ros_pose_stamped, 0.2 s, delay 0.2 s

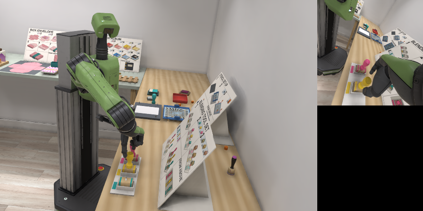R 484 -425 113, -2 0 -100, 1 100 0, 28, tips 15 17 124, 15 77 125, 7 43 74, -10 41 66. Base. Camera 902 -1198 675, -35 85 -39, 90 42 10
pose: {position: {x: 0.4841, y: -0.4252, z: 0.1131}, orientation: {x: -0.006, y: -1.000, z: 0.000, w: 0.011}}
gripper: {position: 0.0284}
thumb: {thumb_x: 0.0150, thumb_y: 0.0169, thumb_z: 0.1243}
index: {index_x: 0.0148, index_y: 0.0771, index_z: 0.1249}
middle: {middle_x: 0.0066, middle_y: 0.0434, middle_z: 0.0743}
ring: {ring_x: -0.0097, ring_y: 0.0405, ring_z: 0.0661}
base: {forward: 0.0000, left: 0.0000, turn_left: 0.000}

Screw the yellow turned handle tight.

pose: {position: {x: 0.4859, y: -0.4236, z: 0.1289}, orientation: {x: 0.088, y: -0.996, z: -0.004, w: -0.017}}
gripper: {position: 0.0289}
thumb: {thumb_x: 0.0151, thumb_y: 0.0159, thumb_z: 0.1243}
index: {index_x: 0.0147, index_y: 0.0773, index_z: 0.1249}
middle: {middle_x: 0.0066, middle_y: 0.0437, middle_z: 0.0736}
ring: {ring_x: -0.0097, ring_y: 0.0408, ring_z: 0.0656}
base: {forward: 0.0001, left: 0.0000, turn_left: 0.000}
